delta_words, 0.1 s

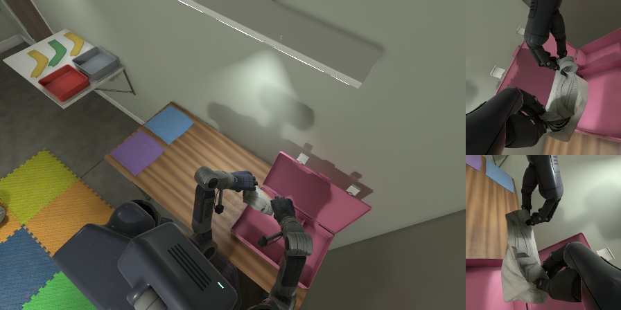R 224 889 254, 16 96 22, -25 -18 95, 2, tips 14 48 124, 20 66 125, 3 64 126, -13 58 121, -27 60 109. L 100 888 344, 16 96 22, -98 18 -6, 0, tips 14 -55 120, 21 -68 125, 4 -65 124, -13 -64 121, -27 -66 110. Base. Camera 1161, 5 87 49, 100 -6 0

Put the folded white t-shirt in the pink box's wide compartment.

R left 1 tipaway 0 close 2t505532482i500481494m501488495r500500500l500500500 L left 1 tipaway 0t505479486i499518494m500505498r500500500l500500500 B500456500
